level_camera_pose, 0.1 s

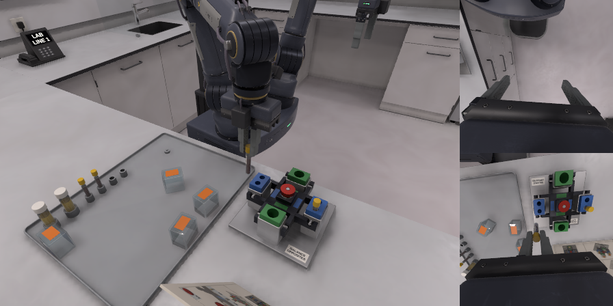R 33 352 461, 0 100 0, 83 0 -56, 14. L 411 246 877, 0 100 0, 63 0 78, 110. Base. Camera 1471, -2 62 78, 100 2 0
R508588365500600500583500444014 L603561469500600500563500578110 B500500500

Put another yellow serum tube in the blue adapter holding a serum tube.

R520588362500600500583500444010
